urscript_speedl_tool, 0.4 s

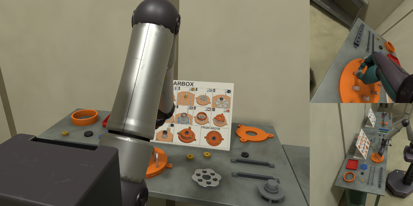R -86 515 780, 0 100 0, -91 0 41, 0, tips 15 35 124, 17 57 125, 7 44 63, -10 42 56, -22 41 51. Base. Camera 586, -1 36 93, 100 1 0

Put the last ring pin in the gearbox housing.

speedl(in_tool([0.000, 0.001, 0.022, 0.00, 0.00, 0.00]), a=5)
rq_move(255)
set_thumb([0.003, -0.001, -0.001])
set_index([0.000, 0.000, 0.000])
set_middle([0.000, 0.003, 0.000])
set_ring([-0.001, 0.003, -0.001])
set_little([-0.001, 0.003, 0.000])
set_base([0.000, 0.000, 0.000])
